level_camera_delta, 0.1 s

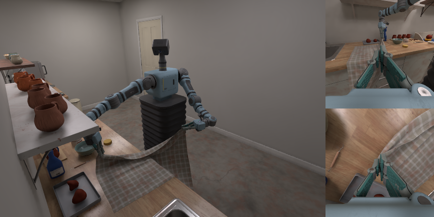R -411 649 881, 17 98 11, 96 -14 -23, 2. L 129 602 1064, -93 1 -37, -37 0 93, 2. Camera 1678, -2 39 92, 100 4 0

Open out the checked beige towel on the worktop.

R500500500500500500498 L500500501500500500499
